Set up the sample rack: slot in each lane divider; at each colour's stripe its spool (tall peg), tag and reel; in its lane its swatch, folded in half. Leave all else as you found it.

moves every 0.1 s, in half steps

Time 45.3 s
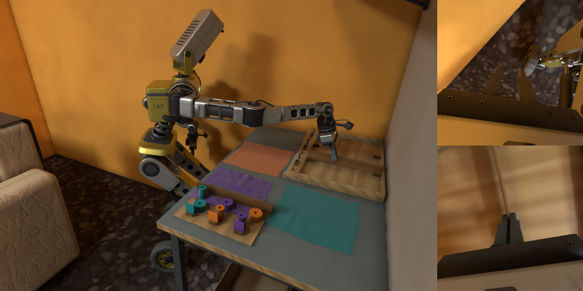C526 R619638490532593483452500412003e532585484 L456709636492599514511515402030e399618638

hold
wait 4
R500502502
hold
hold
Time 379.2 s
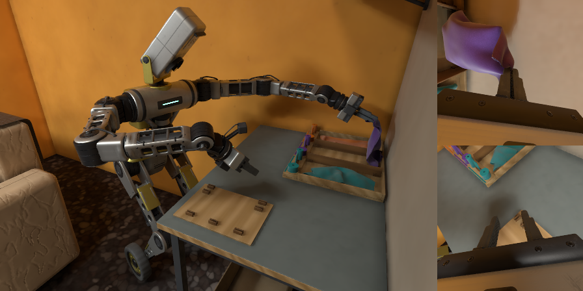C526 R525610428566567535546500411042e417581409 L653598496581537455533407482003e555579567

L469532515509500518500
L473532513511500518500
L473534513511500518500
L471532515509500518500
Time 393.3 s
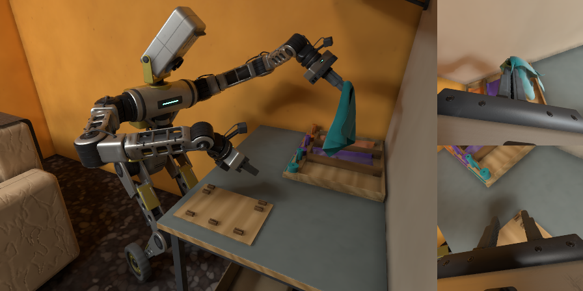C526 R525610428566567535546500411042e417582409 L605557470573557462433549445002e550553556

L496440502507514474500
L496444502507514476500
L498464502505508486500
hold
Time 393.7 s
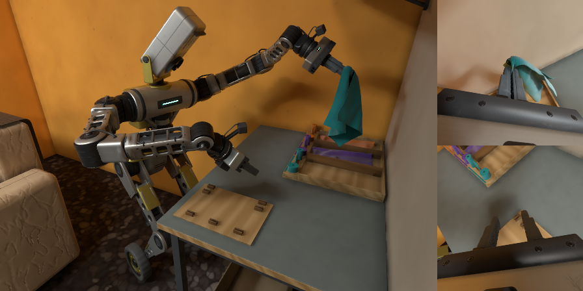C526 R525610428566567535546500411042e417582409 L604546471577547458437562453002e549551558

L500500500
hold
hold
hold
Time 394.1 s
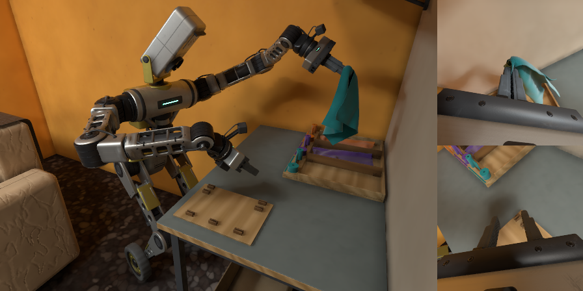C526 R525611428566567535546500411042e417582409 L604546471577547458437562453002e549551558

hold
hold
hold
hold
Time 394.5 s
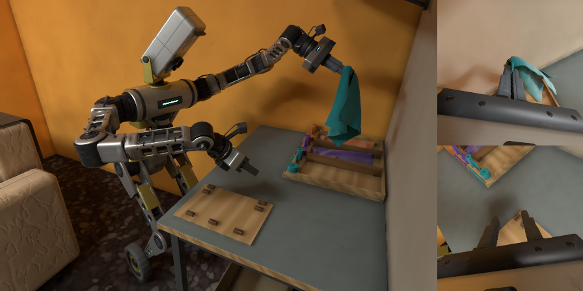C526 R525611428566567535546500411042e417582409 L604546471577547458437562453002e549551558

hold
hold
hold
hold
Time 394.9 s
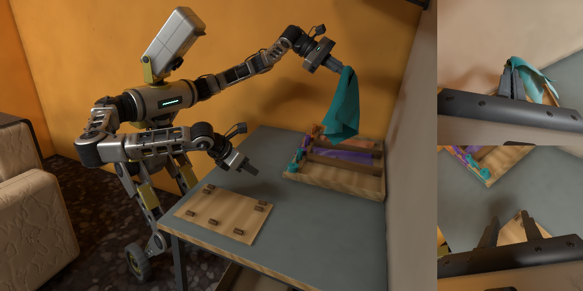C526 R525611428566567535546500411042e417582409 L604546471577547458437562453002e549551558

hold
hold
hold
hold
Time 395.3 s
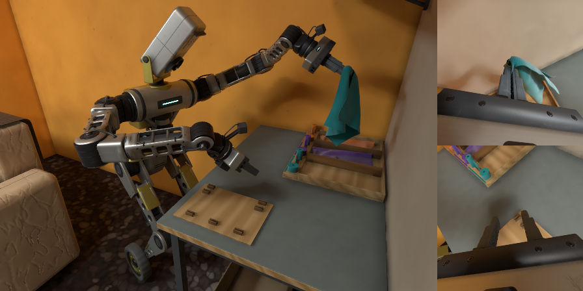C526 R525611428566567535546500411042e417582409 L604546471577547458437562453002e549551558

hold
hold
hold
hold
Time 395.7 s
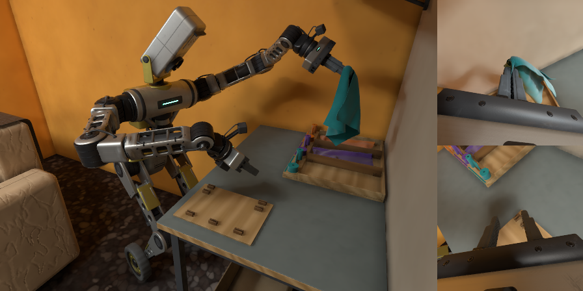C526 R525611428566567535546500411042e417582409 L604546471577547458437562453002e549551558

hold
hold
hold
hold
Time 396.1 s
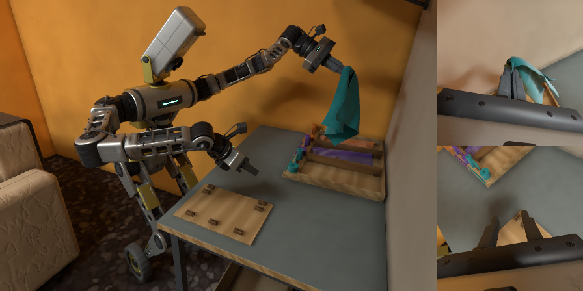C526 R525611428566567535546500411042e417582409 L604546471577547458437562453002e549551558

hold
hold
hold
hold
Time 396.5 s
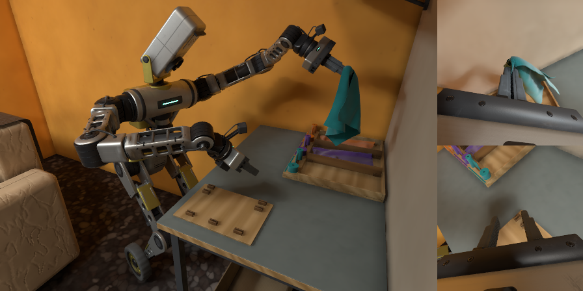C526 R525611428566567535546500411042e417582409 L604546471577547458437562453002e549551558

hold
hold
hold
hold
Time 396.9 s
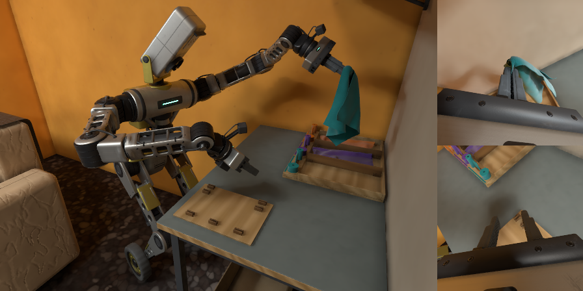C526 R525611428566567535546500411042e417582409 L604546471577547458437562453002e549551558

hold
hold
hold
hold
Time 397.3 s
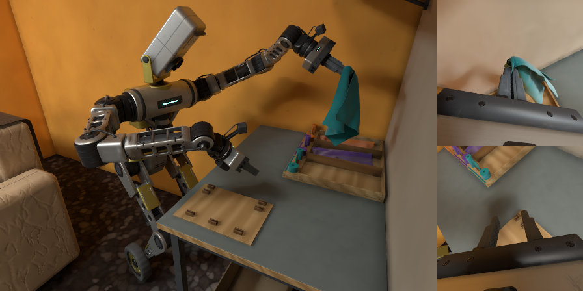C526 R525611428566567535546500411042e417582409 L604546471577547458437562453002e549551558

hold
hold
hold
hold
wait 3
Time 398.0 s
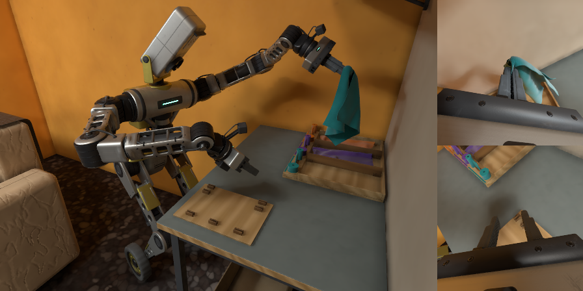C526 R525611428566567535546500411042e417582409 L604546471577547458437562453002e549551558

hold
hold
hold
hold
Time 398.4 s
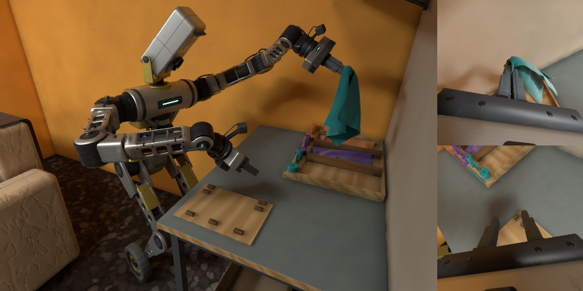C526 R525611428566567535546500411042e417582409 L604546471577547458437562453002e549551558

L476496507510506498500
L449494516518512497500e493484522
L437490523520512497500
L437492527522512497500
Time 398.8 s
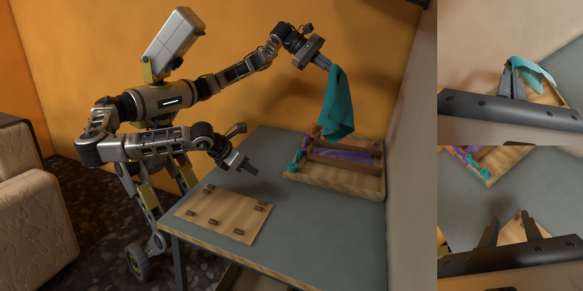C526 R525610428566567535546500411042e417582409 L594544474575551458435568466002e548548562

L437492527522512499500
L437492527522512499500
L439492524522512499500
L441496522522512499500
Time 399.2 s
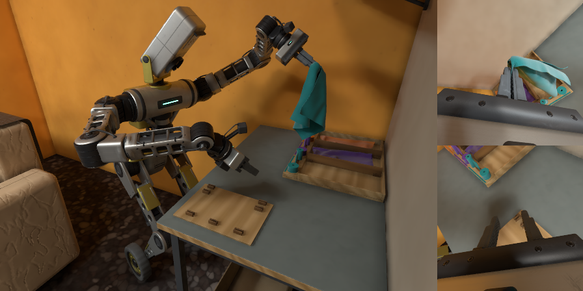C526 R525611428566567535546500411042e417582409 L580543480572556460434573483002e546546565

L441500520522512501500
L441504520520514501500e490484512
L441506520520514503500
L443504522520512503500
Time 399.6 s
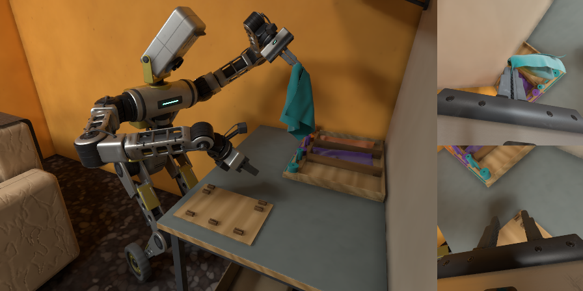C526 R525611428566567535546500411042e417582409 L568543484568563462433574501002e545543567

L441504522520512503500
L441506522518512503500
L443506522518512505500
L443506524520514505500e490482504
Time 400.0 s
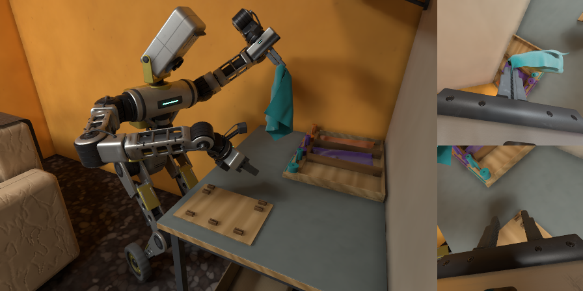C526 R525610428566567535546500411042e417582409 L555545489563569465432571517002e543541568

L447520520520512509500e486480511
L451534518518510513500e490486512
L453540516517510515500e496496506
L451540518517510515500e494494508
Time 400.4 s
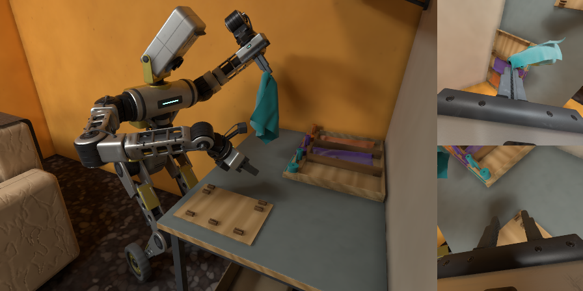C526 R525611428566567535546500411042e417582409 L544552493554579470428562532002e541538570

L451542520515510515500e492492512
L455540518516510513500e496494508
L474526511510506508500
hold
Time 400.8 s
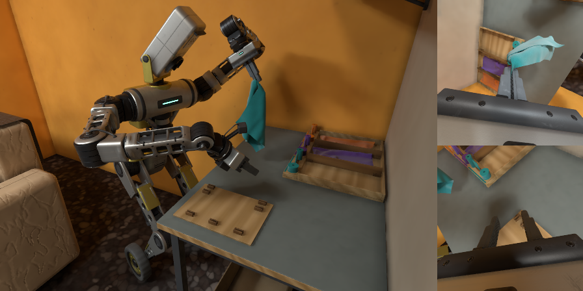C526 R525610428566567535546500411042e417582409 L537558496547585474426553540002e540537571

hold
hold
hold
hold
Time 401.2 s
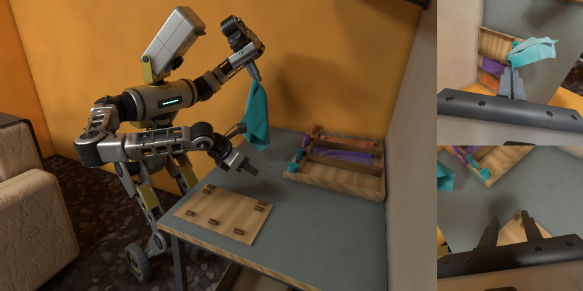C526 R525611428566567535546500411042e417582409 L537558496547585474426553540002e540537571

hold
hold
hold
hold
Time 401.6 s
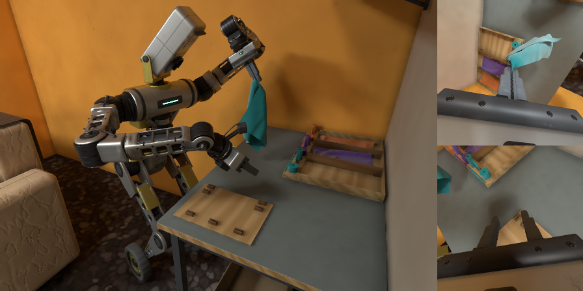C526 R525611428566567535546500411042e417582409 L537558496547585474426553540002e540537571

hold
hold
hold
hold
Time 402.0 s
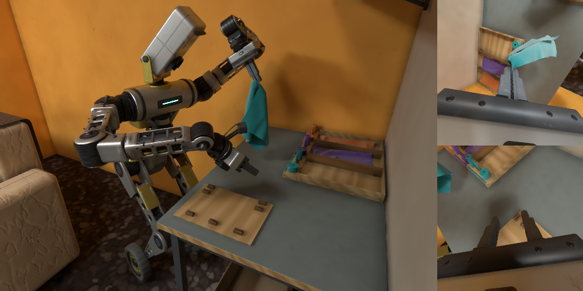C526 R525611428566567535546500411042e417582409 L537558496547585474426553540002e540537571

hold
hold
hold
hold
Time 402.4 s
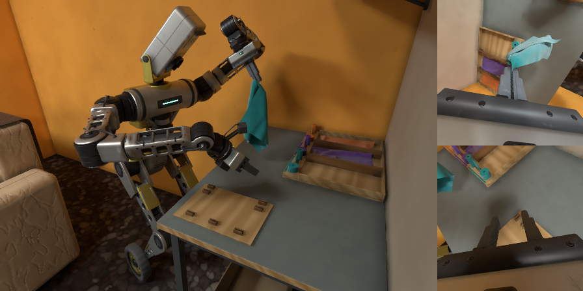C526 R525611428566567535546500411042e417582409 L537558496547585474426553540002e540537571

hold
hold
hold
hold
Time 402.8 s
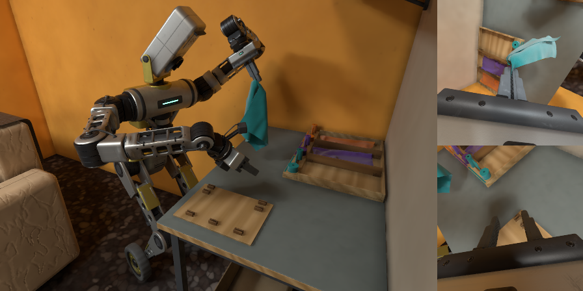C526 R525611428566567535546500411042e417582409 L537558496547585474426553540002e540537571

hold
hold
hold
hold
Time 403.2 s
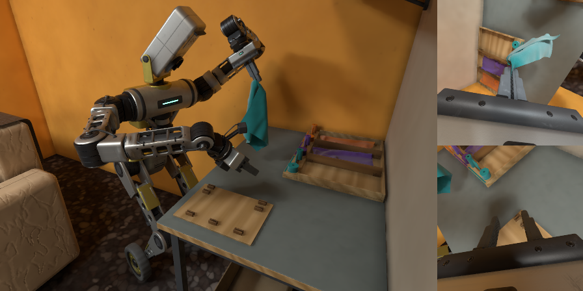C526 R525611428566567535546500411042e417582409 L537558496547585474426553540002e540537571

hold
hold
hold
hold
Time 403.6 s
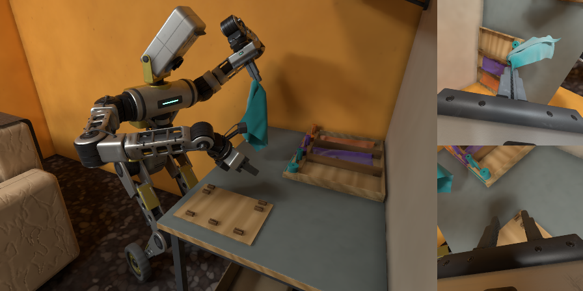C526 R525611428566567535546500411042e417582409 L537558496547585474426553540002e540537571

hold
hold
hold
hold
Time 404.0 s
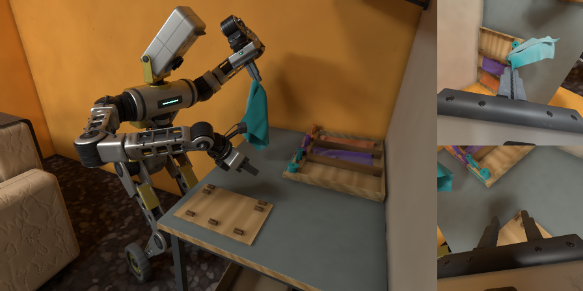C526 R525611428566567535546500411042e417582409 L537558496547585474426553540002e540537571

hold
hold
hold
hold
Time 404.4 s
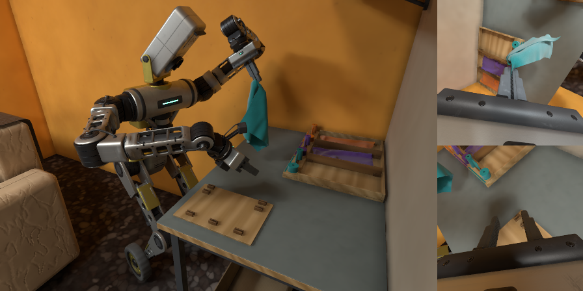C526 R525611428566567535546500411042e417582409 L537558496547585474426553540002e540537571

hold
hold
hold
hold
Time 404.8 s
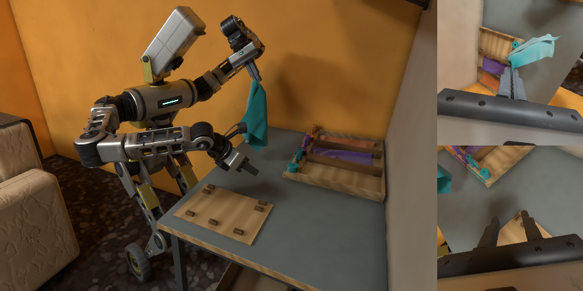C526 R525611428566567535546500411042e417582409 L537558496547585474426553540002e540537571

hold
hold
hold
hold
hold
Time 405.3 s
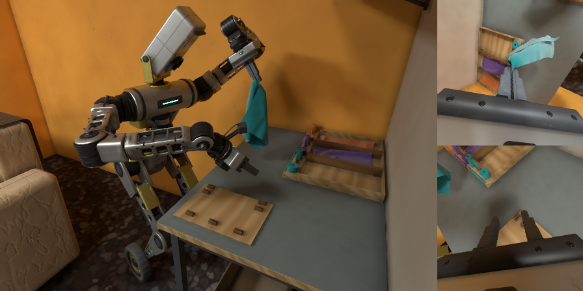C526 R525611428566567535546500411042e417582409 L537558496547585474426553540002e540537571

hold
hold
hold
hold
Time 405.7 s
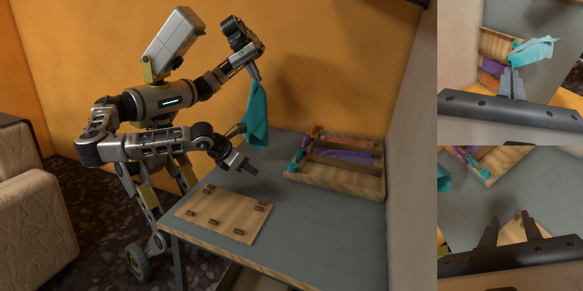C526 R525611428566567535546500411042e417582409 L537558496547585474426553540002e540537571

hold
hold
hold
hold
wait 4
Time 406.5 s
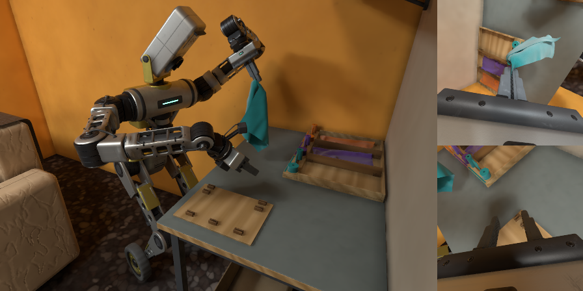C526 R525611428566567535546500411042e417582409 L537558496547585474426553540002e540537571

R495486518502504494494 L508498496502494502500
R489472534504506488500 L514496493500486502500
R486466539505508486500 L516496493500484500500
R488468540507508486500 L516496495500484498500
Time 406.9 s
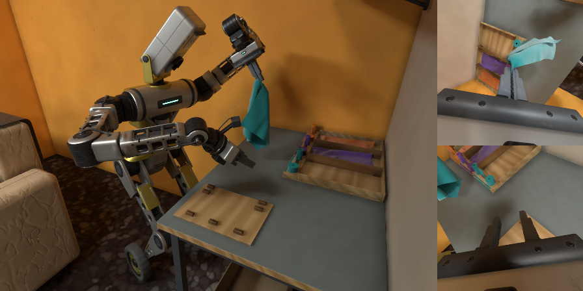C526 R523606433572561533543500410036e413581408 L539557495548585478422553534002e540536569

R488470542507506486500 L516496493500484500500e490486488
R486472541505506486500 L514494491500484500500e486482487
R486472539505508486500 L514492491500482500500e486482487
R486470539507508486500 L514494491500482500500e487484485
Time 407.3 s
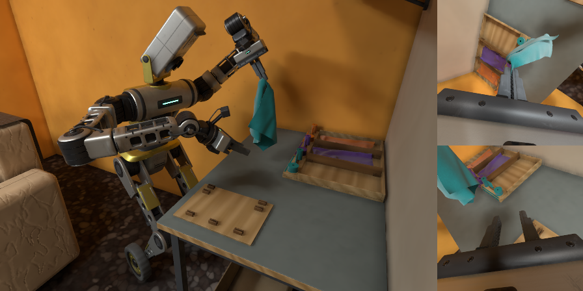C526 R520599442579552531537499407036e407580407 L543556493550585485419553524002e537532566

R486468539507506486500e480484499 L516496491500484500500e491486484
R486468541505506486500 L516496491500484500500
R486466541505506486500 L516498491500484500500
R486468541507506486500 L514498491500484500500
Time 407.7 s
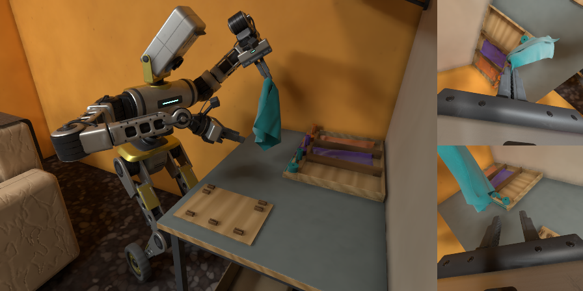C526 R517593451586543529533499405036e404577407 L546556491552585491416553514002e536530562

R488468540507506486500 L514496491500484500500e489490484
R489472536506506488500 L512494492500484498500e486486487
R493482522504504492500 L508496496498490498500e490490492
R498492508 L502498500
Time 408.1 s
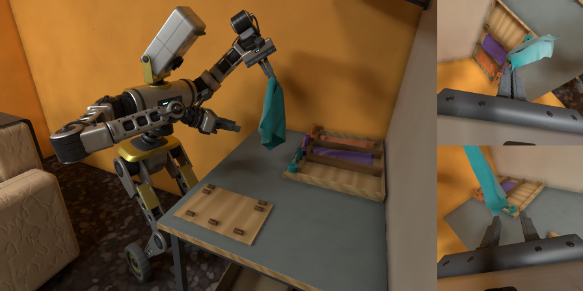C526 R515587458590534527529500404036e404578407 L549555489553585497416553505002e534528559

R500500502
hold
hold
hold
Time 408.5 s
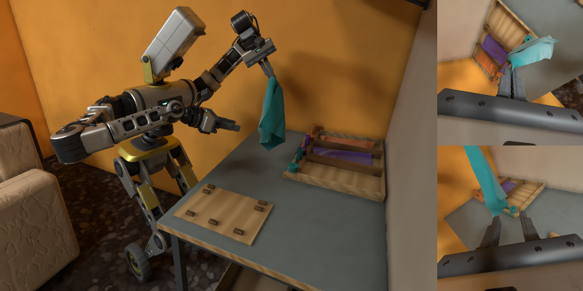C526 R515587458590534527529501404036e404578407 L549555490553585496416553505002e534528560

hold
hold
hold
hold
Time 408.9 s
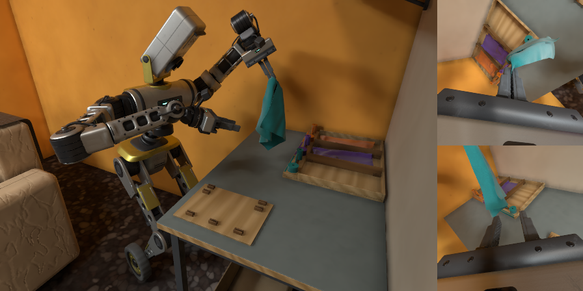C526 R515587458590534527529501404036e404578407 L549555490553585496416553505002e534528560

hold
hold
hold
hold
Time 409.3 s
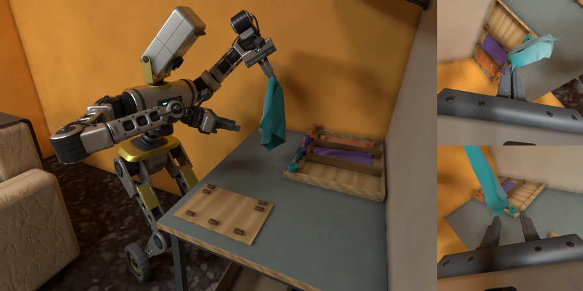C526 R515587458590534527529501404036e404578407 L549555490553585496416553505002e534528560

hold
hold
hold
hold
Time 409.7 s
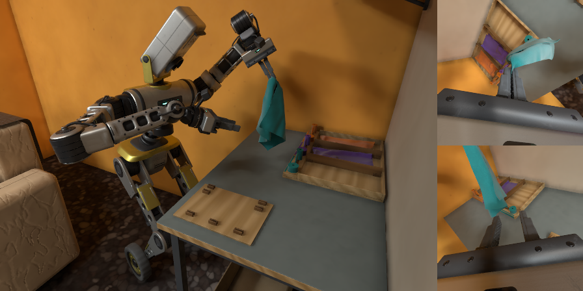C526 R515587458590534527529501404036e404578407 L549555490553585496416553505002e534528560

hold
hold
hold
hold
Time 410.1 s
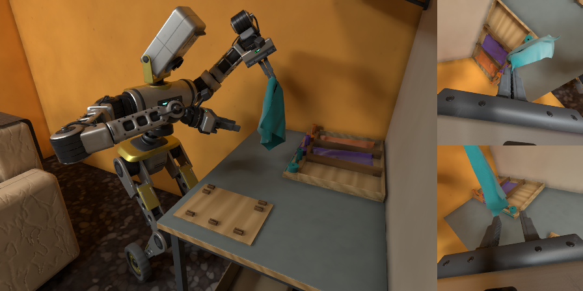C526 R515587458590534527529501404036e404578407 L549555490553585496416553505002e534528560

hold
hold
hold
hold
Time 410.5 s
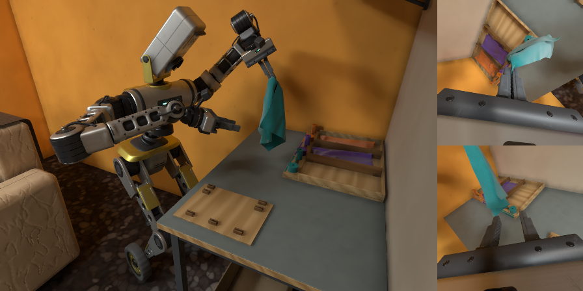C526 R515587458590534527529501404036e404578407 L549555490553585496416553505002e534528560

hold
hold
hold
hold
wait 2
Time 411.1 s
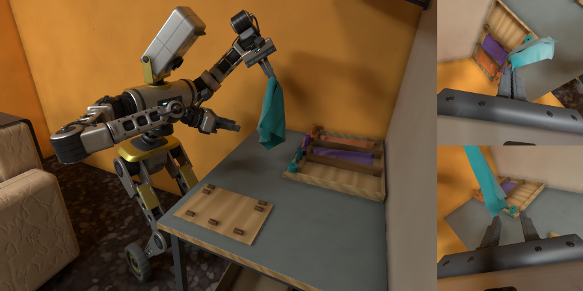C526 R515587458590534527529501404036e404578407 L549555490553585496416553505002e534528560

hold
hold
hold
hold
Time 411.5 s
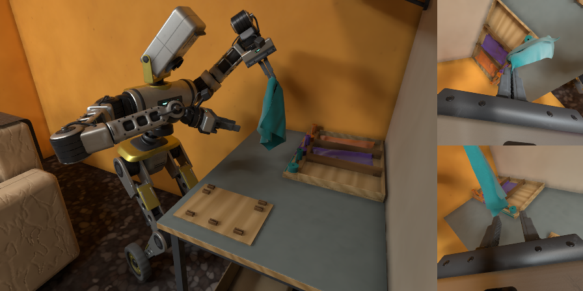C526 R515587458590534527529501404036e404578407 L549555490553585496416553505002e534528560

hold
hold
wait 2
R521500513498494504496
R543498526498488506500
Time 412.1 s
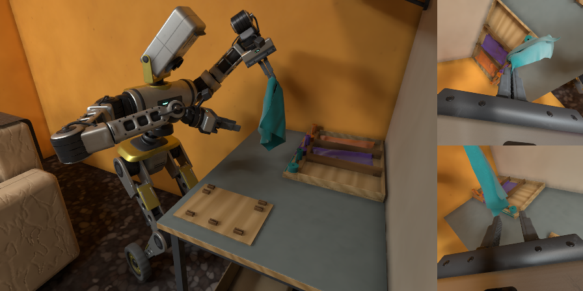C526 R516587459589535528530500405032e406577407 L548555490553585496416553505002e534528560

R553498532498484508500e562472509
R549496530498484508500
R549494530496486506500
R547496528498486506500
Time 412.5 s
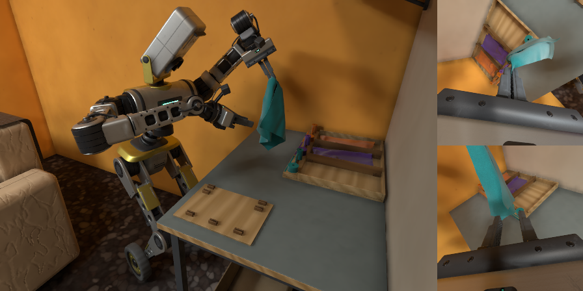C526 R527586466584540538541500409032e419573410 L549555490553585496416553505002e534528560

R539504522
R529510515
R525514515498500500500
R525516515
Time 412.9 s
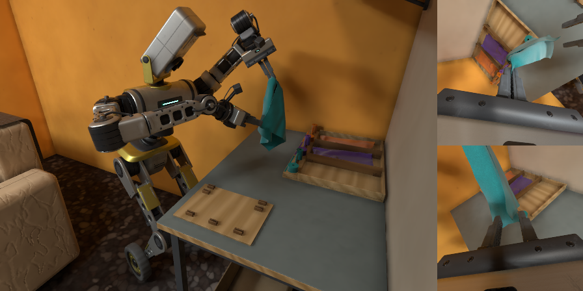C526 R535588470581542541545500410032e428573412 L549555490553585496416553505002e534528560

R525514513500500500500
R524512511
R524512511e524498511
R524510511
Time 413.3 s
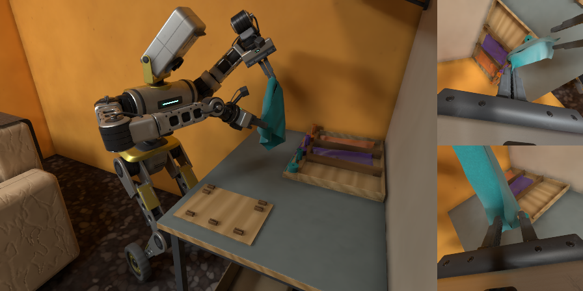C526 R540591473581542541545500411032e433574415 L549555490553585496416553505002e534528560

R514506507
R504504502
hold
hold
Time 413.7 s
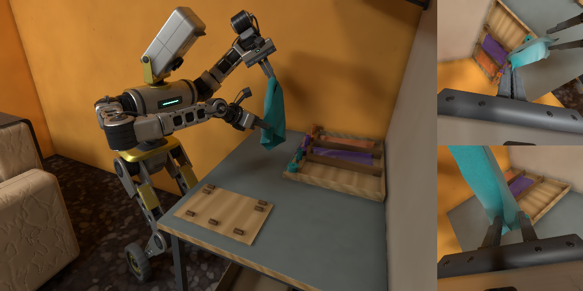C526 R542591474581542541545500411032e435574416 L549555490553585496416553505002e534528560

hold
hold
hold
hold
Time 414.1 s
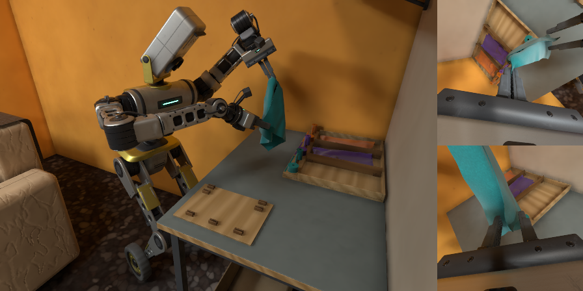C526 R542591474581542541545500410032e435574416 L549555490553585496416553505002e534528560

hold
hold
hold
hold
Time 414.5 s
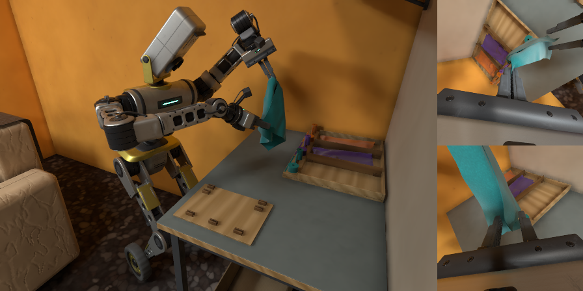C526 R542591474581542541545500410032e435574416 L549555490553585496416553505002e534528560

hold
hold
hold
hold
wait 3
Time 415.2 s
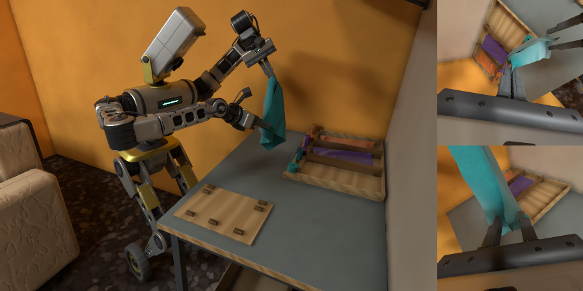C526 R542591474581542541545500410032e435574416 L549555490553585496416553505002e534528560

R500500500500500500468
hold
hold
hold
